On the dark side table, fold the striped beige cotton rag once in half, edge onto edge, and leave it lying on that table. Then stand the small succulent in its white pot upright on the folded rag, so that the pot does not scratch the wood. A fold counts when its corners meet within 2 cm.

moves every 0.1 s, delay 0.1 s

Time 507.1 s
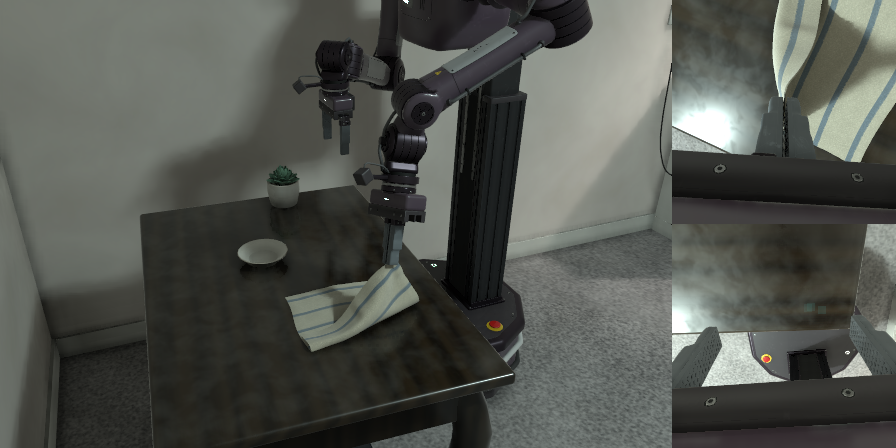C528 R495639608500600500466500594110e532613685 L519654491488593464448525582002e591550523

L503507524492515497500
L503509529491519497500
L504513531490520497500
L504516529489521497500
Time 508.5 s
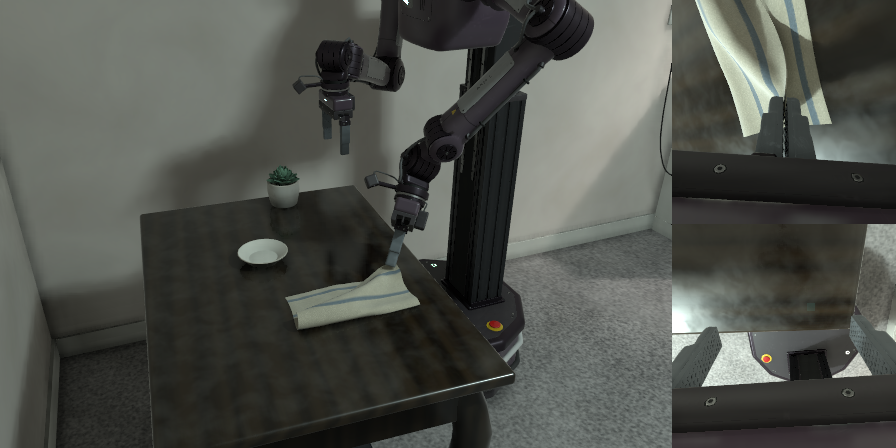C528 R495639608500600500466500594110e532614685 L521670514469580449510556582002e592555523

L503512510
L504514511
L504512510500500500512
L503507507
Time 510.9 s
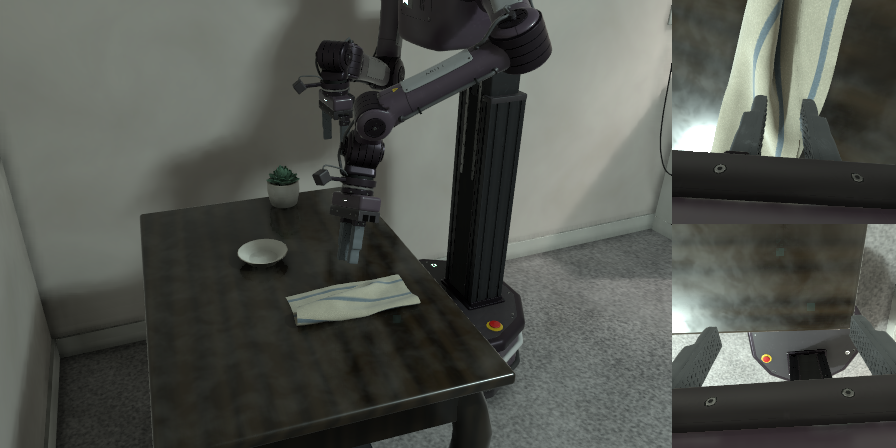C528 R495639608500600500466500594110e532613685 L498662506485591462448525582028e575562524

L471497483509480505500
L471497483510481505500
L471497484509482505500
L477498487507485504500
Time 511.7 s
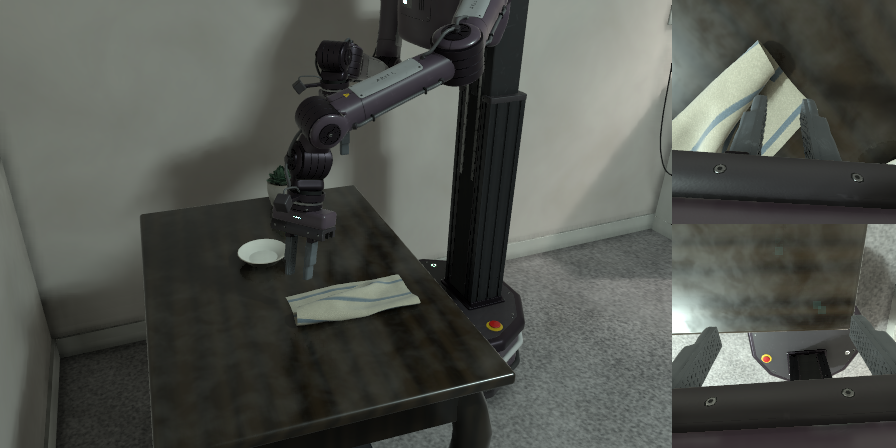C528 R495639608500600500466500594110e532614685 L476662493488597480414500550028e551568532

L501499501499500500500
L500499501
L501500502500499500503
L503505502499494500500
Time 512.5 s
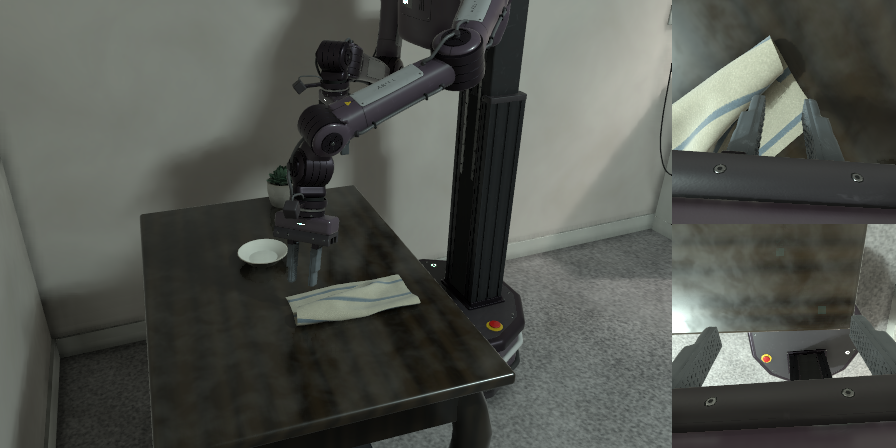C528 R495639608500600500466500594110e532614685 L479667493490596474407500536031e552571533

L502520500499496500500
L499515496499498500500
L499511495
L499505493
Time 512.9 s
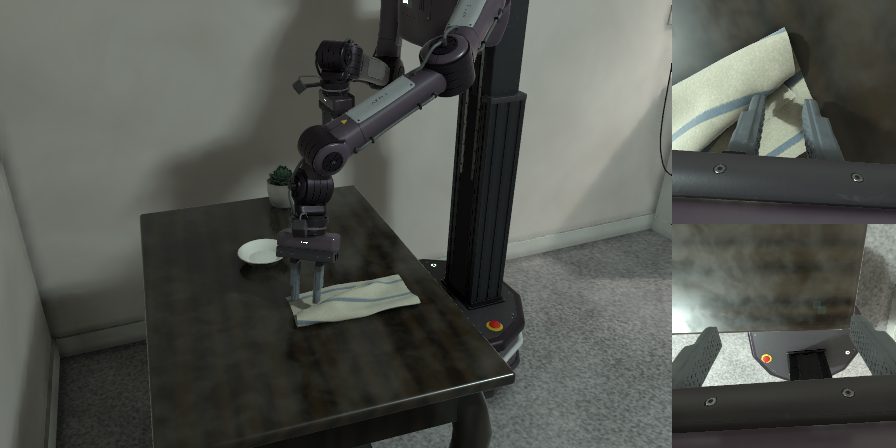C528 R495639608500600500466500594110e532613685 L479676493493596471403501526031e547575537

L499503493
L500504496
L501504500
hold
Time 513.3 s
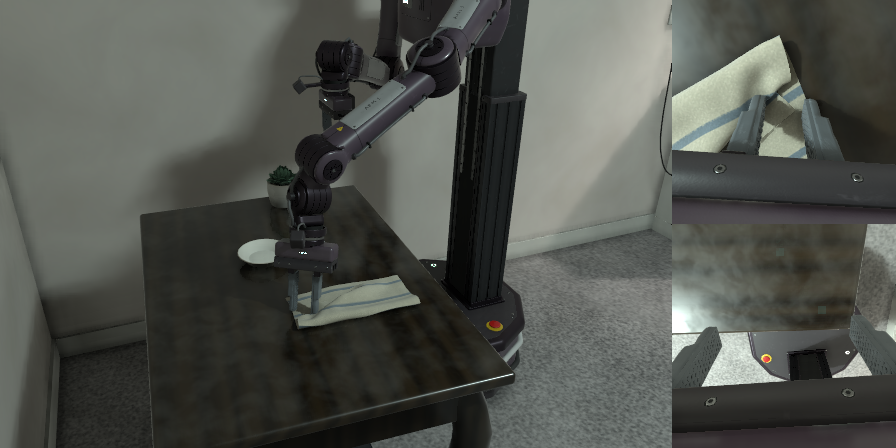C528 R495639608500600500466500594110e532613685 L478679489493595471403501526031e542576541

hold
hold
hold
L502503501500500501493
L504503501500500501490
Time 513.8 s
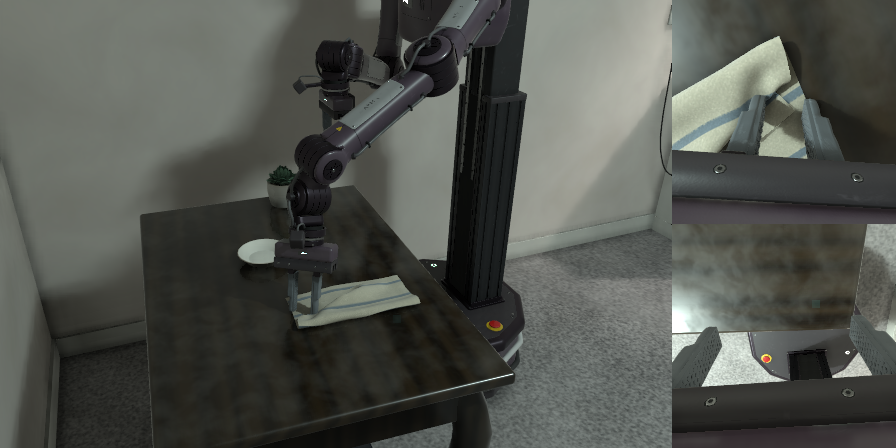C528 R495639608500600500466500594110e532613685 L478679489493595471403501526031e541576541

L505503501
L505503500500500500490
L505503501500500500490
L504503502500501500490
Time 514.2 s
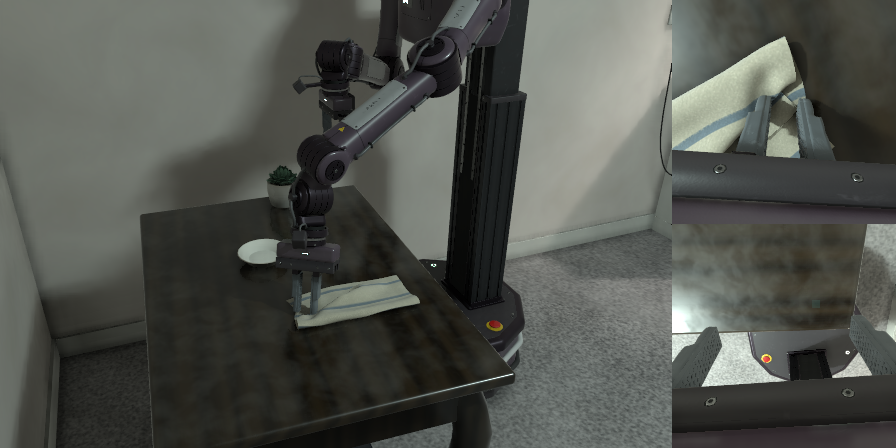C528 R495639608500600500466500594110e532613685 L479679489493595471403501526021e543576540

L504503502501501500497
L503503502501500501504
hold
hold
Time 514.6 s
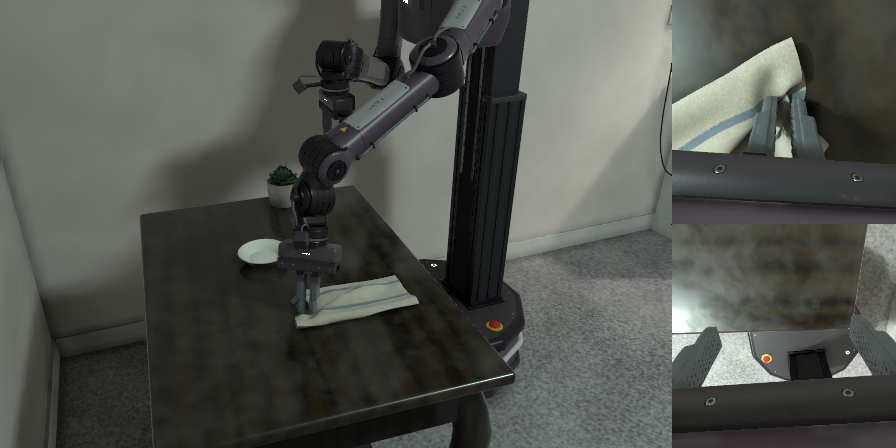C528 R495639608500600500466500594110e532613685 L480679489492595471403500526011e544576540

hold
L503503502
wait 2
L503503502501500504500
L504502502502500508500
L504502502503500510500
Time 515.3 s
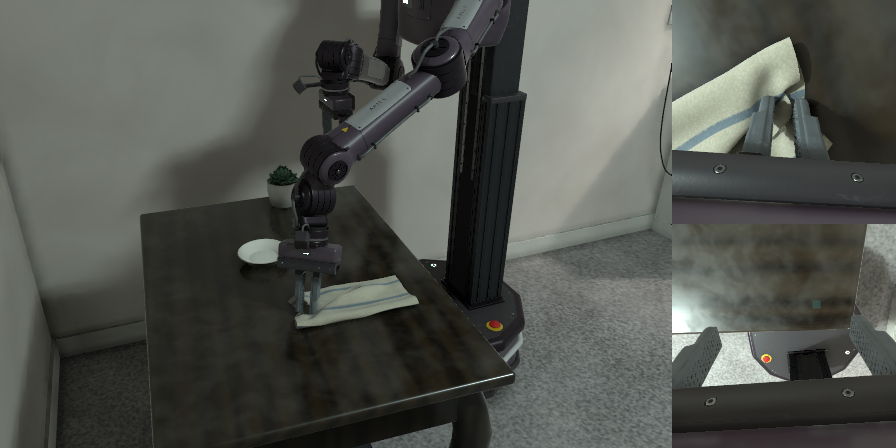C528 R495639608500600500466500594110e532613685 L480679489490595471403498526015e546576538

L504501501504500511500
L504501502504501511500
L503501502503501510500
hold
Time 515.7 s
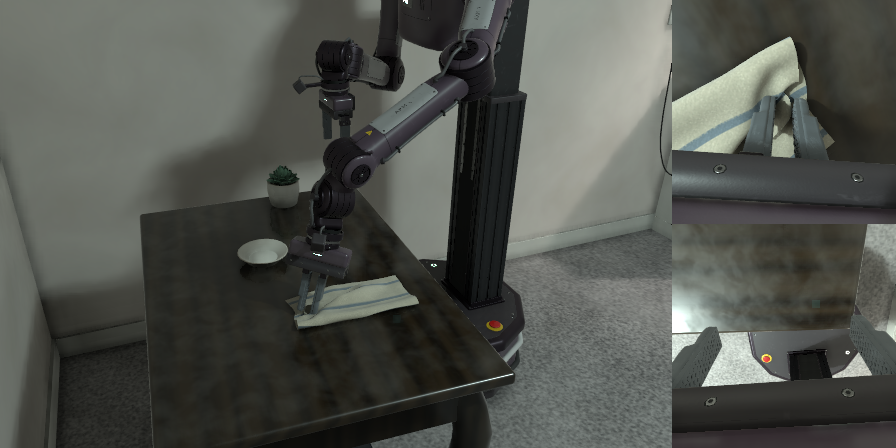C528 R495639608500600500466500594110e532613685 L480678489475594476405481526015e558576533

hold
hold
L504503502500500500494
L505503501
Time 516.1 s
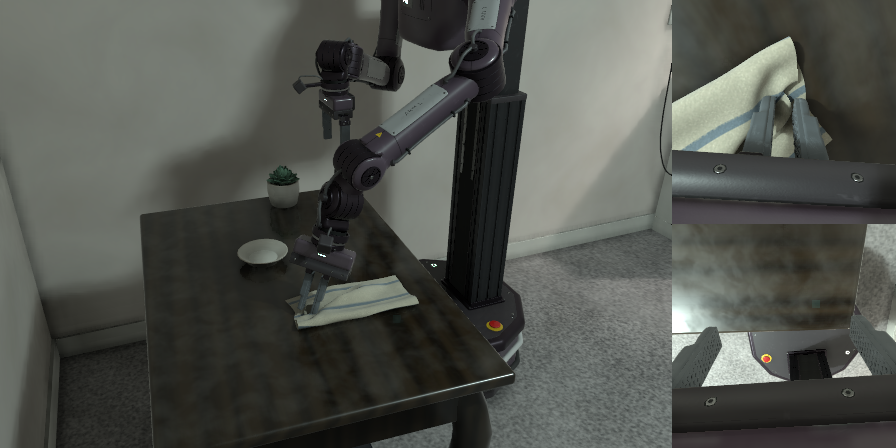C528 R495639608500600500466500594110e532613685 L480678489470593477406476526015e561576532

L506504501
L505503501
L505502501500500500495
L506502501
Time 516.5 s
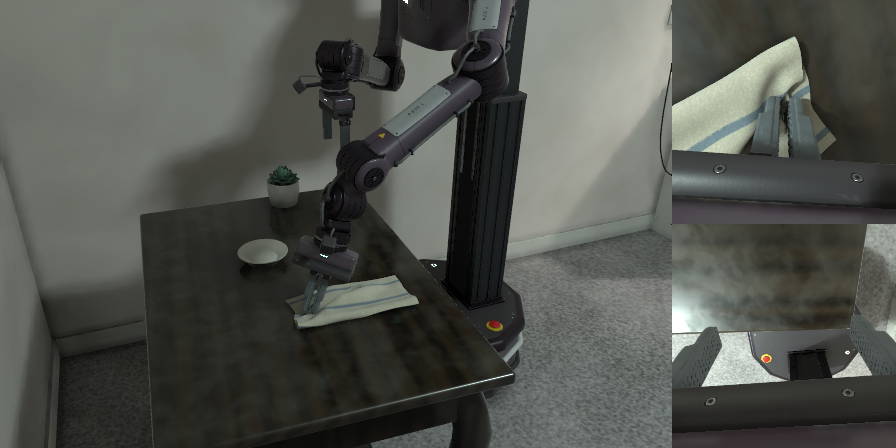C528 R495639608500600500466500594110e532613685 L482678488470592477406476526002e562576532

L504501501
L503500501
hold
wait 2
L501493503500501499500
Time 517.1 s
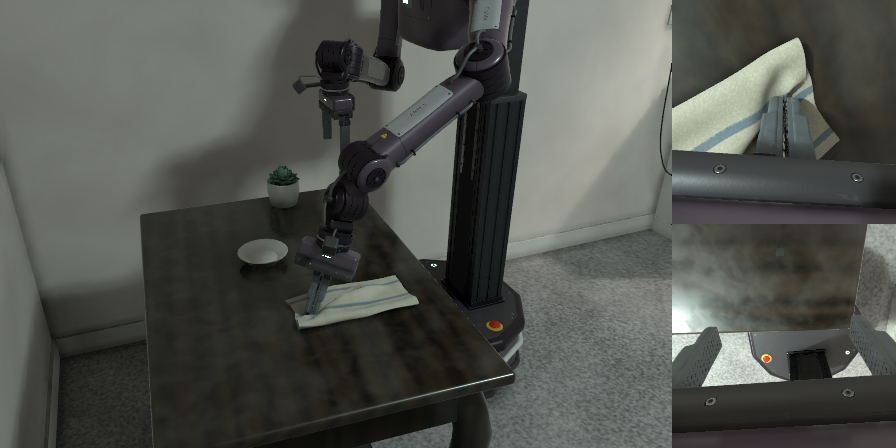C528 R495639608500600500466500594110e532613685 L482678488469592477407476526002e563576532

L499486506499502498500
L493480509498505496500
L489478513496508494500
L486484518494511492500
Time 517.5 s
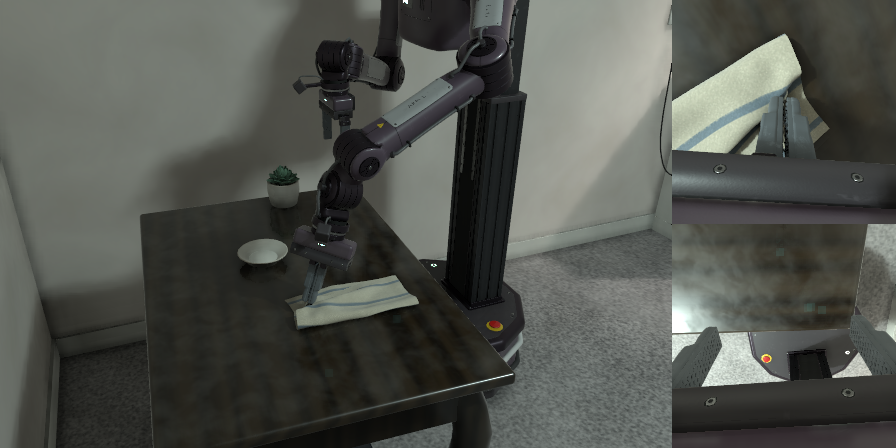C528 R495639608500600500466500594110e532613685 L480672491472593476407480531002e564574530

L487493519493514490500
L490499516493513490500
L493502512495510492500
L497502507497506495500
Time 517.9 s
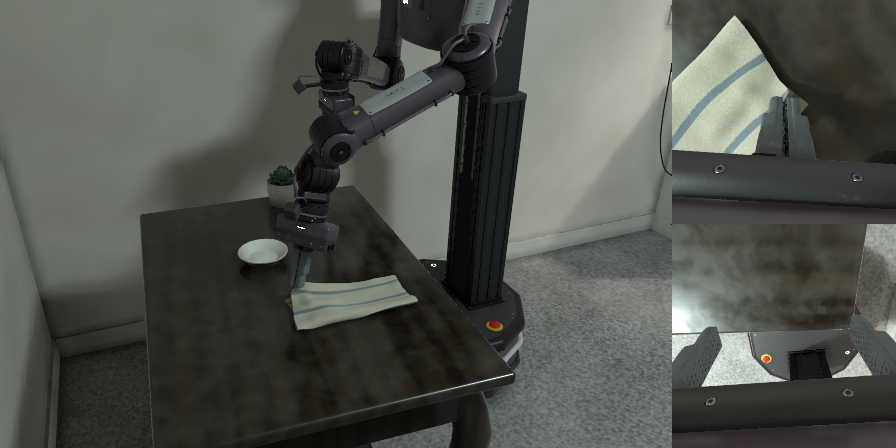C528 R495639608500600500466500594110e532613685 L475670498480594472413497550002e557573532

hold
hold
hold
hold
L499505501
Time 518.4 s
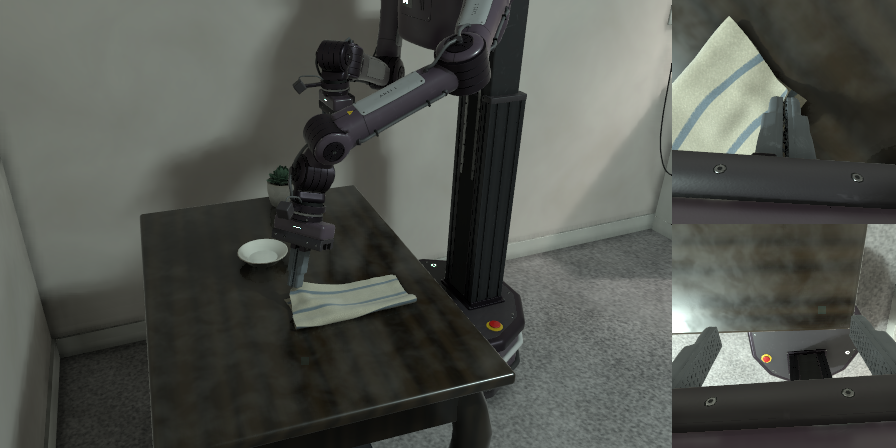C528 R495639608500600500466500594110e532613685 L474670499482594471415500553002e554573533

L497512501
L496514501
L496511501500500500526
L498506502
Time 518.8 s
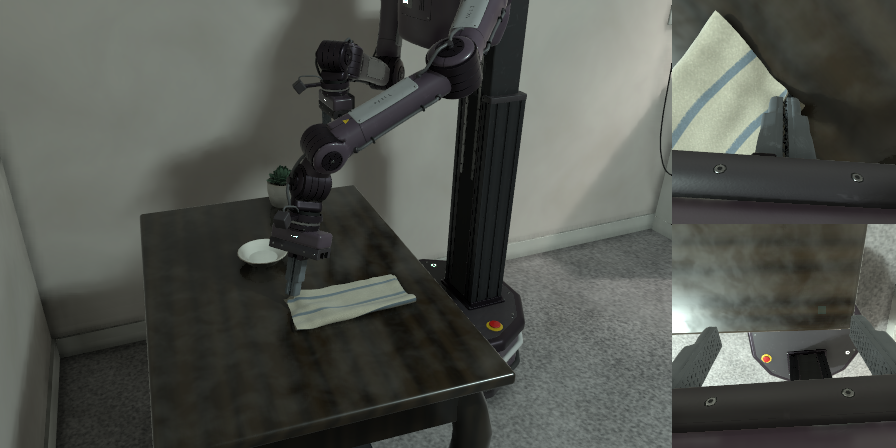C528 R495639608500600500466500594110e532613685 L472676498482594471415500553002e551575535

hold
hold
hold
hold
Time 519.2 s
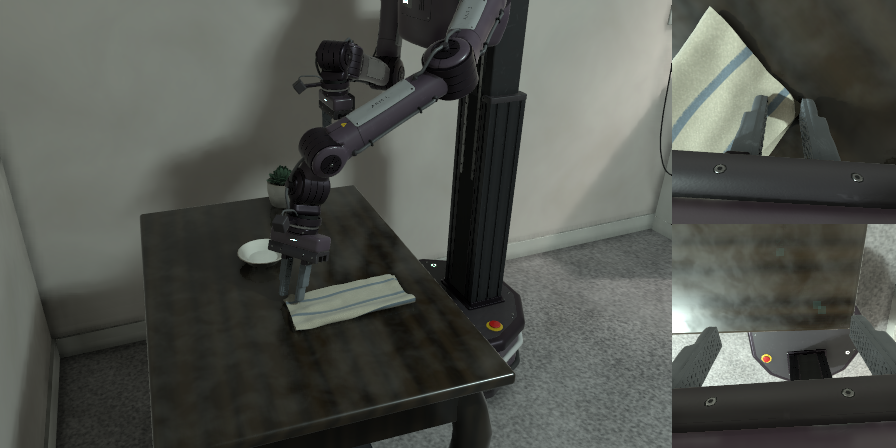C528 R495639608500600500466500594110e532613685 L472677498482594471415500553028e549576537

L500499501
L496501504
L492502507
L489502509e483500510
L488499509
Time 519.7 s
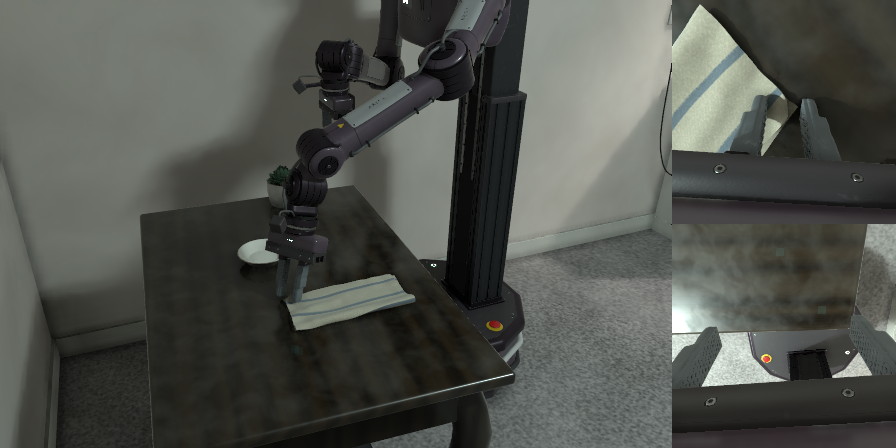C528 R495639608500600500466500594110e532613685 L470678500482594471415500553028e547577538

L489491508
L494484507
L499475506
L505469506
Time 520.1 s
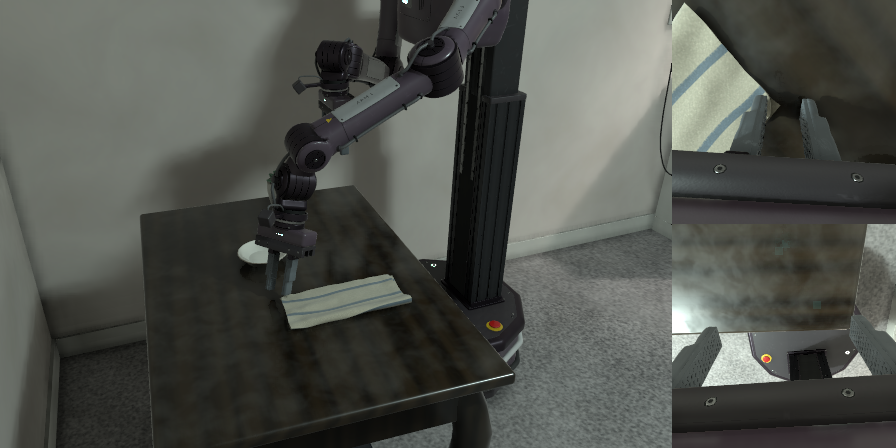C528 R495639608500600500466500594110e532613685 L465675503482594471415500553028e544575539

L513467510
L518469513
L517475511
L512483508
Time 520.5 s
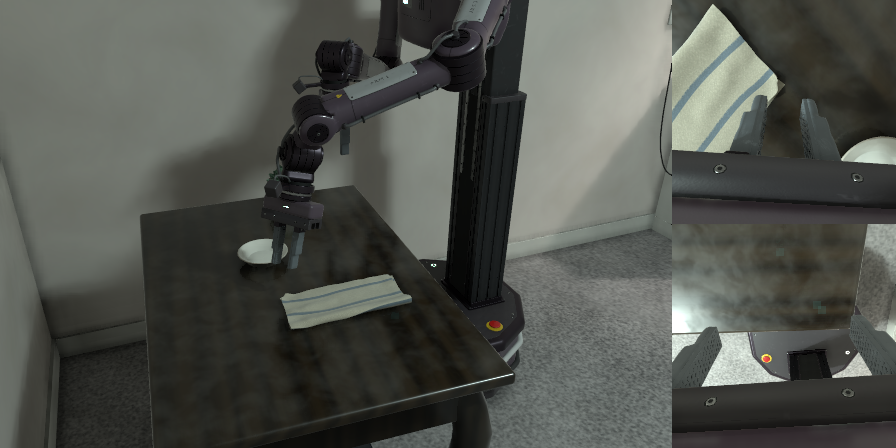C528 R495639608500600500466500594110e532613685 L470662506482594471415500553028e554570532

L506491505
hold
hold
hold
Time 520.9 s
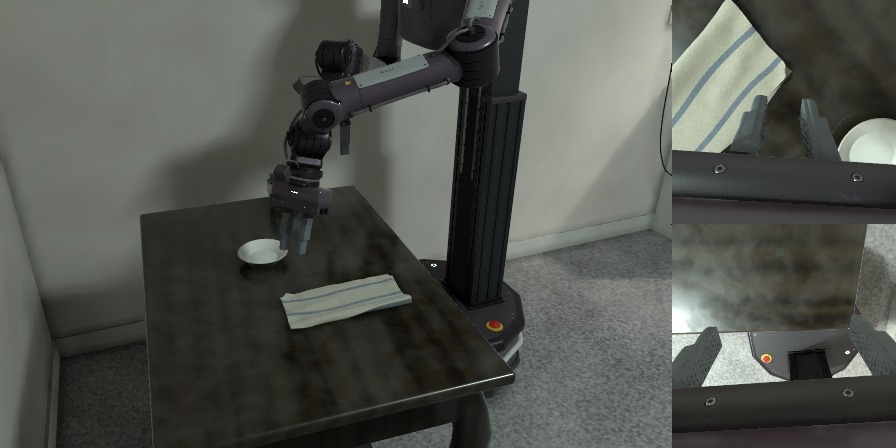C528 R495639608500600500466500594110e532613685 L473657508482594471415500553028e557569530

R498499509500502501500 L500496511500504500540
R494499519500504501500 L499492522500508500540
R489500532499507502500 L498487537500513499540e500495498
R486500542499509503500 L496484549500517499540e498494498
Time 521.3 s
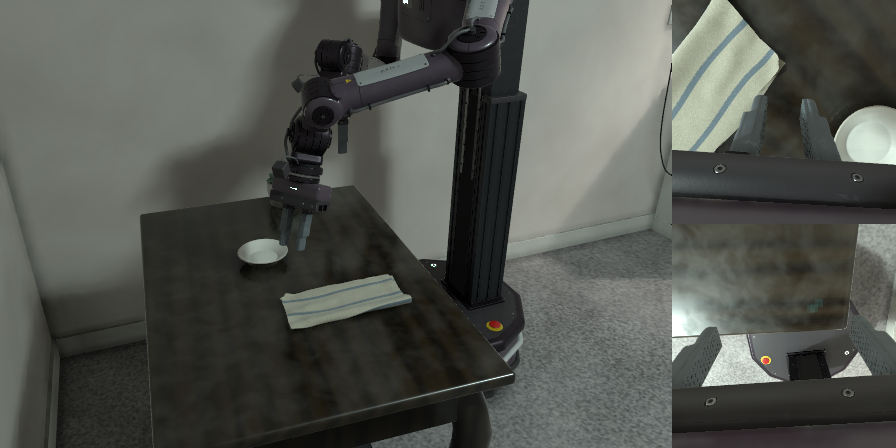C528 R493639611499600501469499595110e532614688 L472656513481594472418500558028e558568529

R482500551500511503500 L495482558501520498540
R479499557500513503500 L495482562501522498540
R478499559500513504500 L495486563501522499540
R479500559500513504500 L496491564501521498528
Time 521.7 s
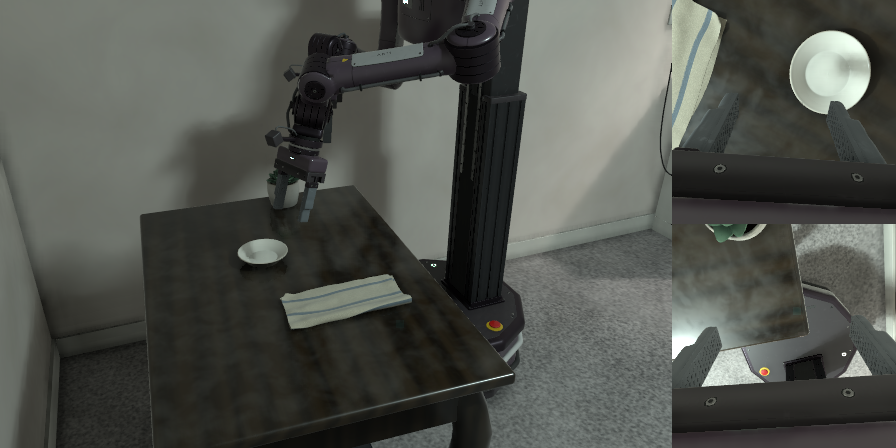C528 R485639633495600500485499599110e535616704 L470649537475595480439501579082e557567529

R479500559500513504500 L496497566501521498500
R478500558500513504500 L495500566501520499500e476507514
R481500552500512503500 L496503565500519499500e474507517
R484500544500510503500 L496503565500519499500e472509520
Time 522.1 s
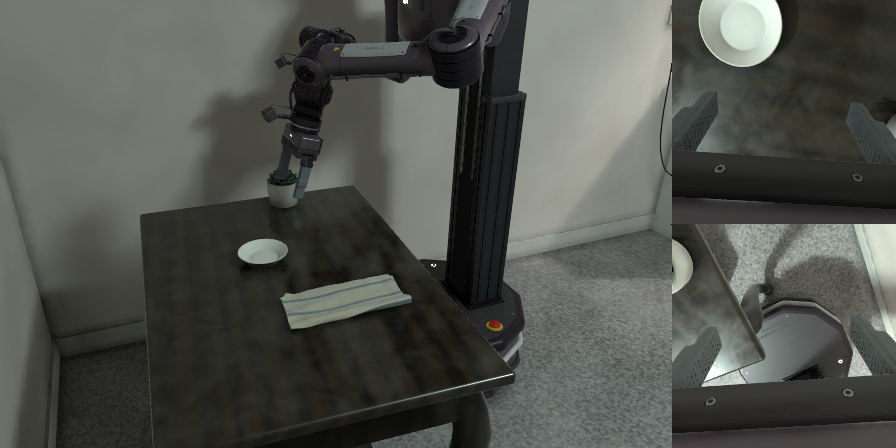C528 R476639658489599501505500600110e543614717 L468647565473596489467501594110e549570533

R489500532500507502500 L497504566501520498500
R493499520501505502500 L496503565501519498500
R497500510 L496503560501517499500
L497503553501516499500
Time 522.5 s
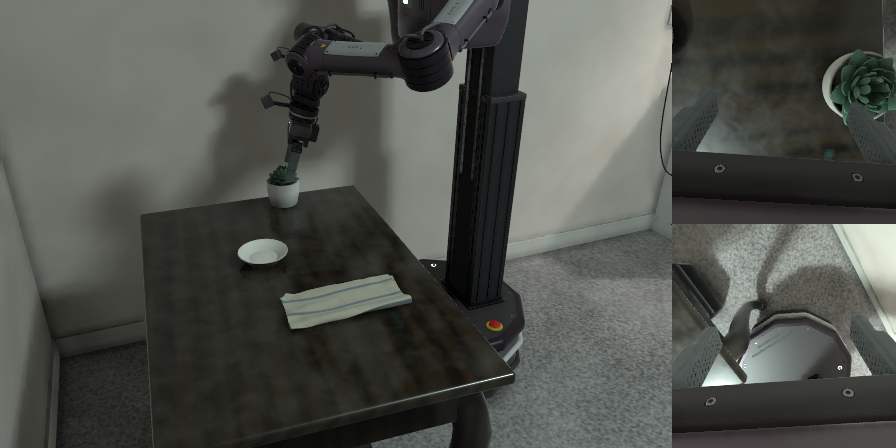C528 R470639673486599502517500599110e549613721 L466649594473596498496501600110e537574543

L499502539501512499500
R501499499 L499500525501507500500
L500500512500504500500
hold
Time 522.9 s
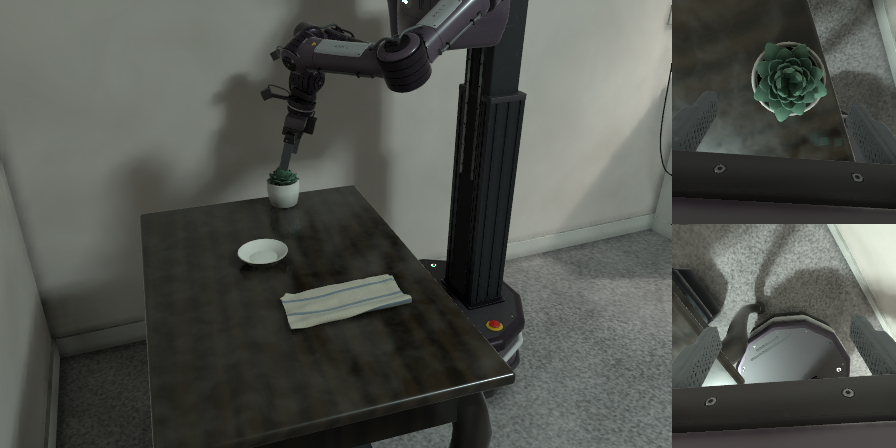C528 R470639674486599503517500598110e549613721 L465650612474597504515500599110e529577552

hold
hold
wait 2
L502499499
R502499500
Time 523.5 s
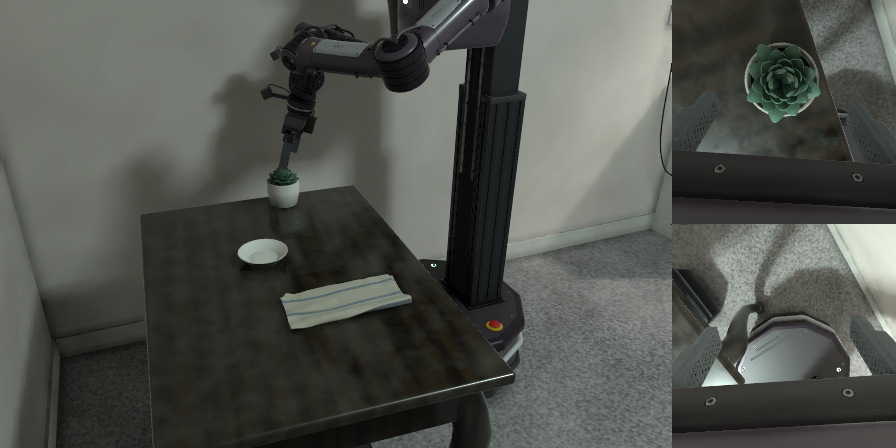C528 R470639674486599503517500598110e549613721 L465650613475597504516500599110e529577553

L501500499
hold
hold
hold
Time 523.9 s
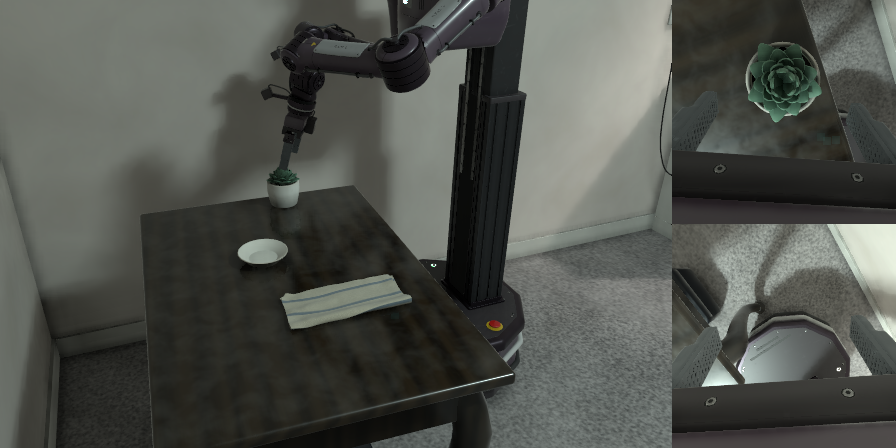C528 R470639674486599503517500598110e549613721 L465650613475597504516500599110e529577553

L499506500
L498515500e500502502
L496522500e500504504
L494526500e500507507
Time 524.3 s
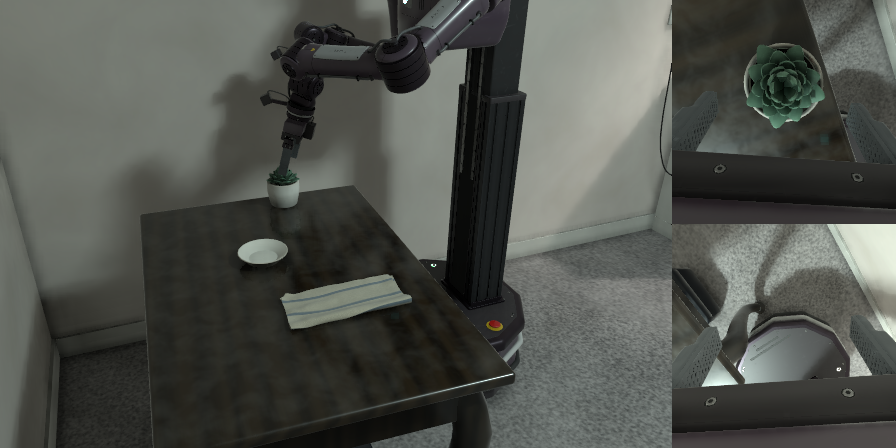C528 R470639674486599503517500598110e549613721 L464655613475597504516500599110e529577553

L494529501e499509509
L493528501e499508509
L495523502
L497518501
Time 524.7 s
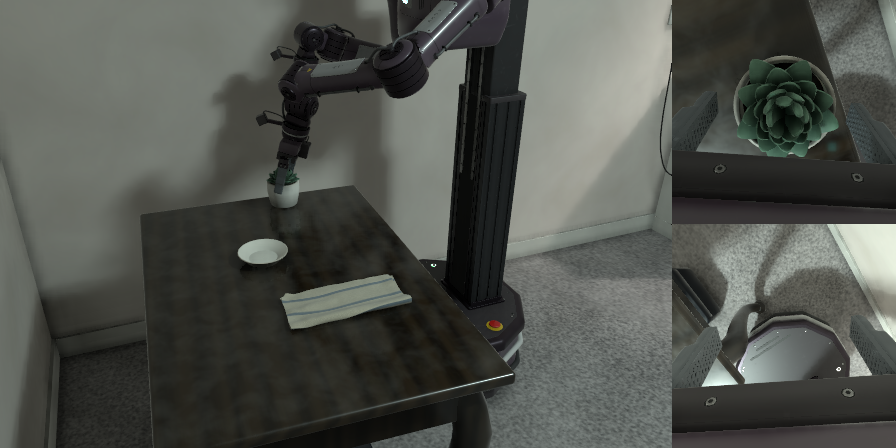C528 R470639674486599503517500598110e549613721 L461667613475597504516500599110e529581557

L497514501
L497511500
L499506500
hold
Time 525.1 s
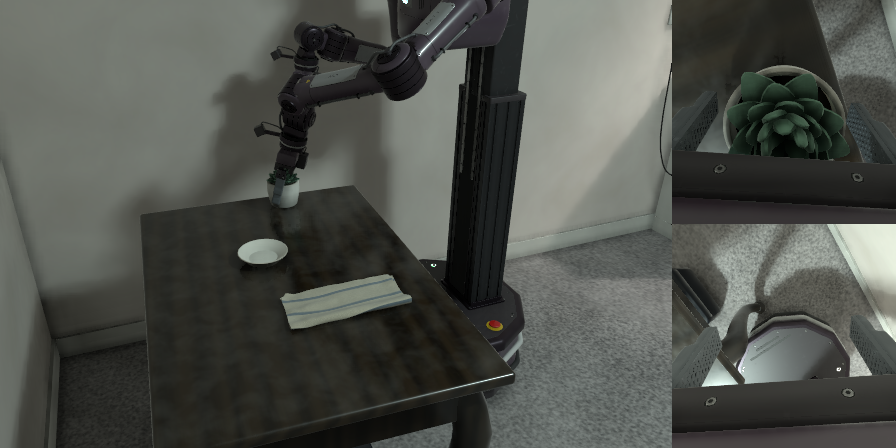C528 R470639674486599503517500598110e549613721 L459674613475597504516500599110e528583560

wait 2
L501500499500500500465
hold
L501499500
hold
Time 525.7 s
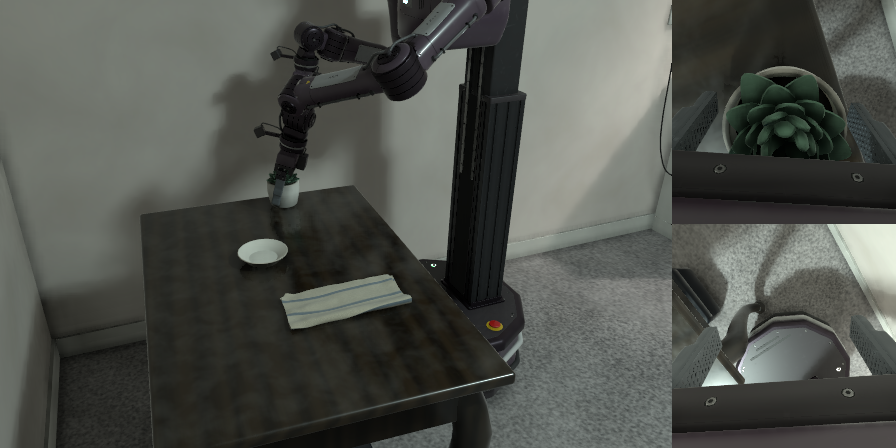C528 R470639674486599503517500598110e549613721 L459674613475597504516500599110e528583560

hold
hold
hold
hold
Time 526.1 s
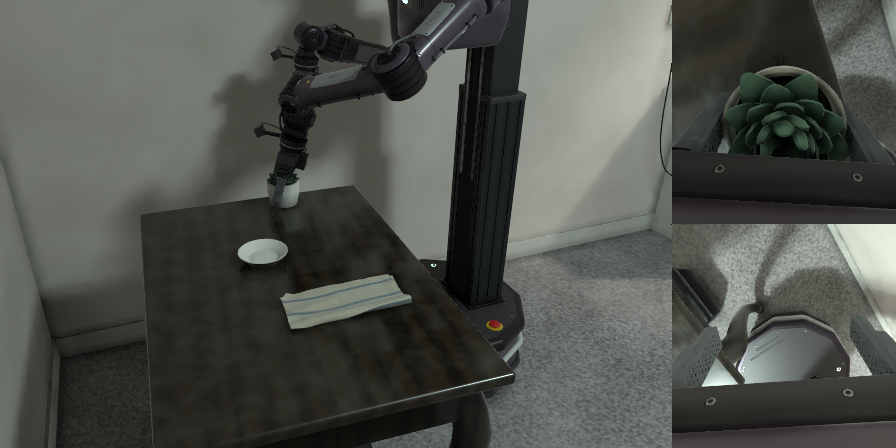C528 R470639674486599503517500598110e549613721 L459674613475597504516500599083e528583560

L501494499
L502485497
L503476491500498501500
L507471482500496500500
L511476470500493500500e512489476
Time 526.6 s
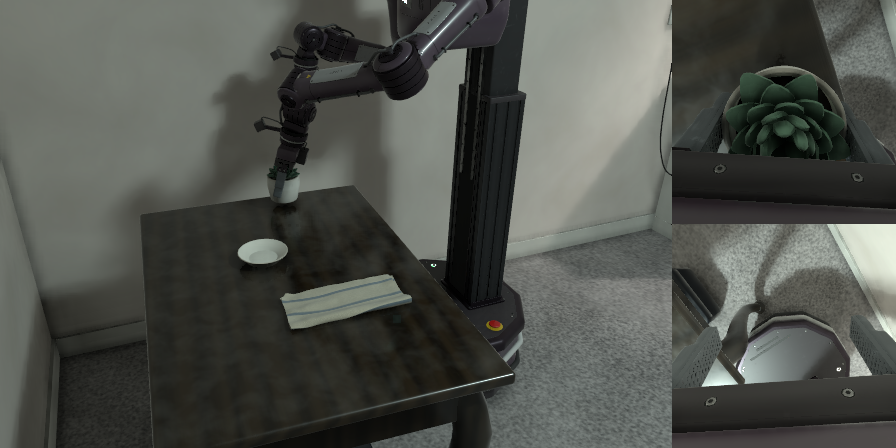C528 R470639674486599503517500598110e549613721 L460668612474597503515501599084e529582557

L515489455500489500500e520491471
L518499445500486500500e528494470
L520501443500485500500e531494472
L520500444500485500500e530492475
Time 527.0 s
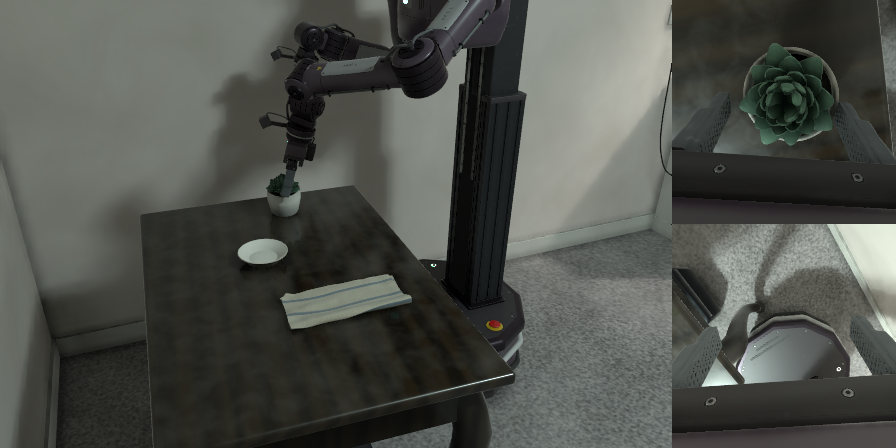C528 R470639674486599503517500598110e549613721 L465662594474596500499500600089e538578545

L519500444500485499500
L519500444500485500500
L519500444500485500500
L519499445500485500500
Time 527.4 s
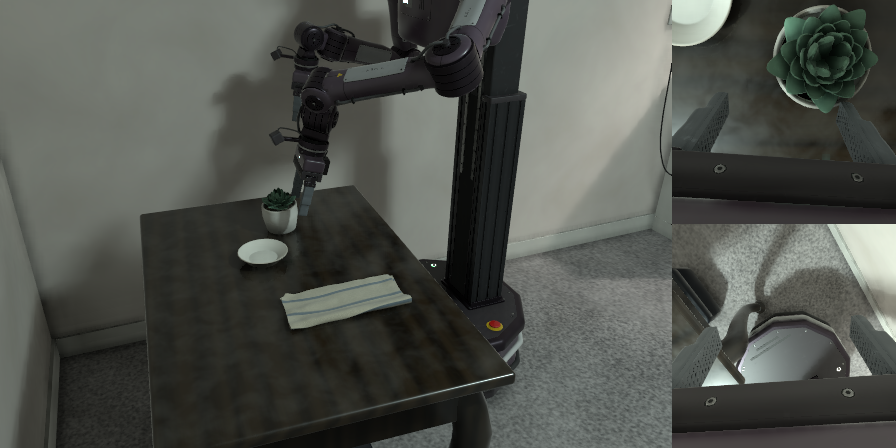C528 R470639674486599503517500598110e549613721 L474662568475597494476500597092e553574534

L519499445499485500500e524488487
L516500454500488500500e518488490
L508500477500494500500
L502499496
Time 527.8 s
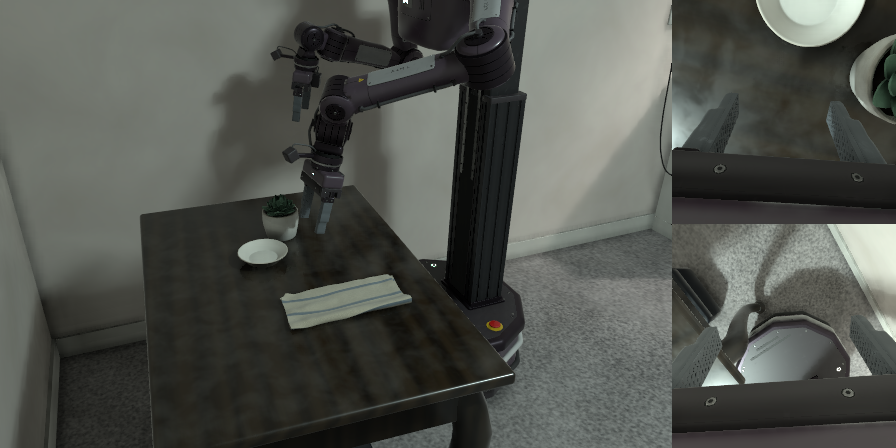C528 R470639674486599503517500598110e549613721 L482662545477597489456500590075e564569528

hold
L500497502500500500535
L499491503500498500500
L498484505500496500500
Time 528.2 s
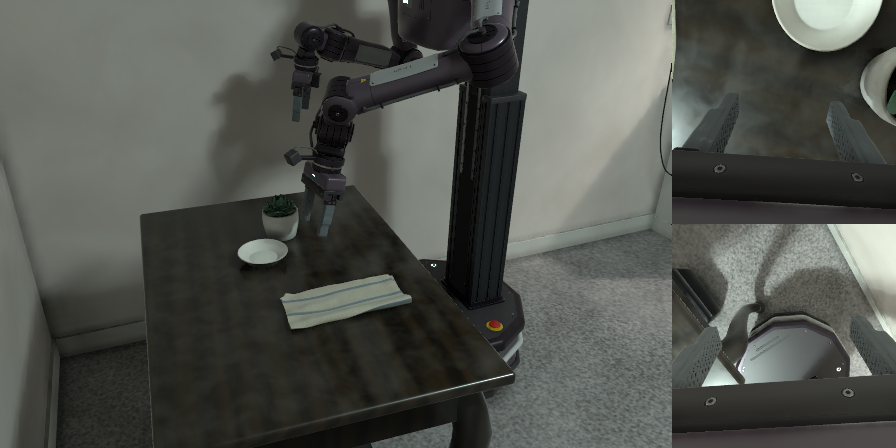C528 R470639674486599503517500598110e549613721 L482662544477597489455500589075e564568528

L495474510500494500500
L492468515500492500500
L488471523499491500500
L484479529499490500500
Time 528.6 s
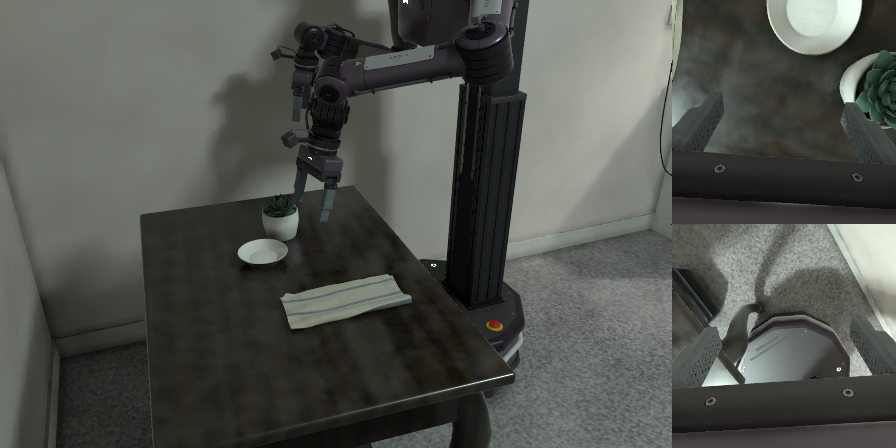C528 R470639674486599503517500598110e549613721 L480652548478597487447499585108e562567528

L482492535500490500500
L480501536500490500500
L481505535500491499500e464508523
L483505532500493500500
